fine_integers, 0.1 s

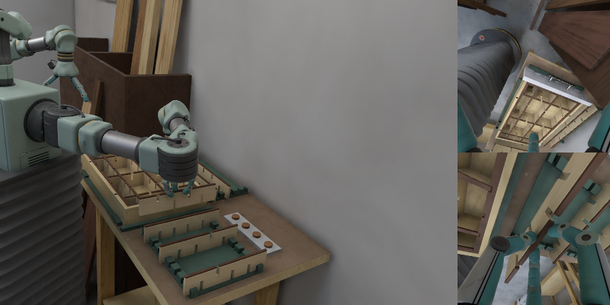R 257 -455 133, -8 -15 -98, -52 -84 17, 23, tips 0 -3 145, 23 15 146, -23 15 147. L 444 209 265, 0 0 -100, 89 45 0, 142, tips 0 109 127, 95 -55 129, -95 -55 129. Base. Camera -691 -1046 715, 85 38 -37, 44 -89 11
25704,-45519,13301,28559,-8178,-510,2321,0,-344,14515,2341,1487,14619,-2325,1494,14705,44411,20862,26529,16496,26702,-48,14210,0,10919,12702,9487,-5488,12902,-9489,-5484,12902,0,0,0

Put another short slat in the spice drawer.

26513,-44452,14251,27888,-10574,-474,1939,0,918,13677,2152,257,14332,-2115,245,14411,44443,20873,26488,16490,26704,-62,14210,0,10930,12690,9573,-5547,12802,-9575,-5543,12802,-24,-16,-1
